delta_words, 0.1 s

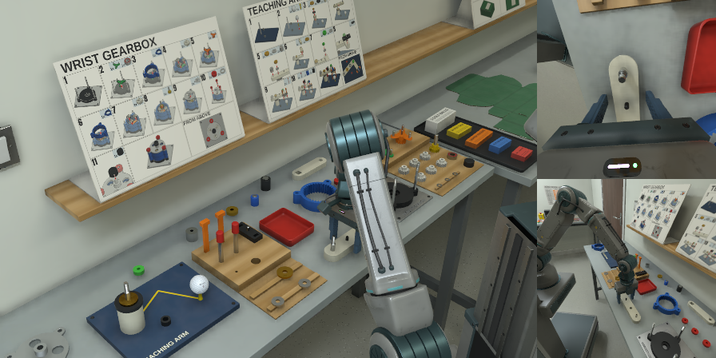R 196 968 1227, 0 100 0, -70 0 71, 68. Base. Camera 989, 0 54 84, 100 0 0

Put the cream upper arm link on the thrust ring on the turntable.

R down 6 tipaway 0 B500500500
